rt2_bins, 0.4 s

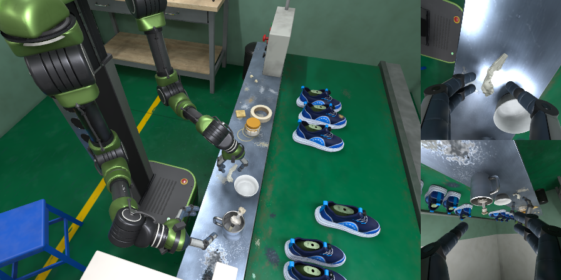R 460 -345 937, 47 67 -57, -82 58 0, 79, tips 0 -49 145, 12 48 147, -12 48 146. L 484 -32 797, 0 0 -100, 98 21 -1, 51, tips 0 35 145, 12 -34 147, -12 -34 146. Camera 573 -612 1680, -19 61 -77, 96 29 -1

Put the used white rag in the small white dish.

0 128 128 128 128 128 128 93 128 128 128 128 128 128 128 128 128 129 128 128 128 127 126 150 128 128 128 128 128 128 128 128 128
